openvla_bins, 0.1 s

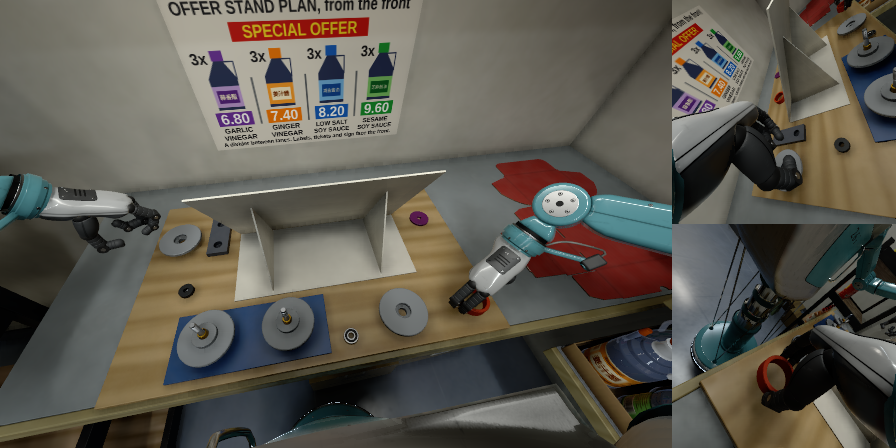R 275 150 492, 0 66 75, -87 38 -33, 51, tips 15 11 124, 21 78 125, 4 76 125. L -382 31 467, 0 66 75, -77 48 -42, 17, tips 17 -25 107, 17 -69 108, 6 -43 74. Base. Camera 526, 0 -66 -75

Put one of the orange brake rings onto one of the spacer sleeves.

121 127 124 128 129 129 95 128 128 128 128 128 128 128 128 128 128 128 128 128 128 128 44 128 128 128 128 128 128 128 128 128 128 128 128
